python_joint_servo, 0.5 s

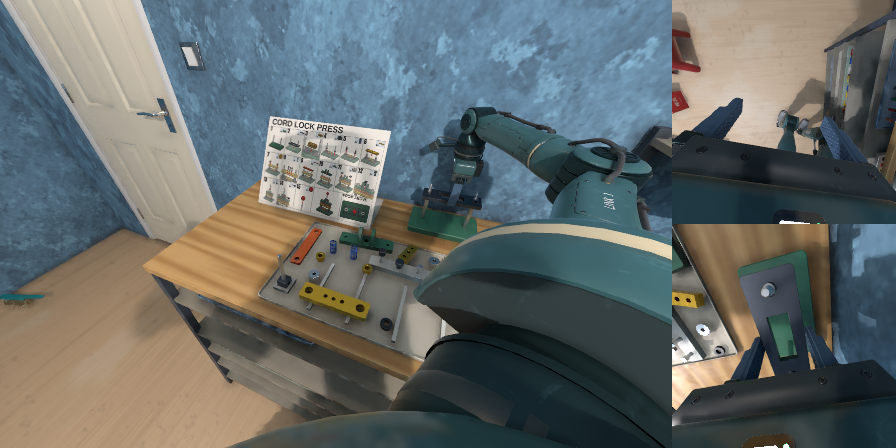R joints 61 88 -60 55 89 -90 -59, 321 -719 938, 0 0 -100, 44 -90 0, 56. L joints 97 75 -78 128 94 -99 63, 365 300 1037, 17 3 -99, 17 -99 0, 110. Torso joints 375. Base. Head -42 38. Camera 94 -58 1315, 58 -53 -62, -67 -74 0
right.servo_j([1.068, 1.536, -1.048, 0.965, 1.547, -1.576, -1.027])
right.gripper.move(0.056)
left.servo_j([1.692, 1.304, -1.357, 2.243, 1.646, -1.733, 1.108])
left.gripper.move(0.110)
torso.move(0.375)
base.move(0.000, 0.000, 0.000)
head.move(-0.734, 0.666)

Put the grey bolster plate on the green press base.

right.servo_j([1.002, 1.526, -1.086, 0.958, 1.601, -1.486, -1.026])
right.gripper.move(0.046)
left.servo_j([1.691, 1.306, -1.357, 2.243, 1.646, -1.732, 1.106])
head.move(-0.732, 0.666)
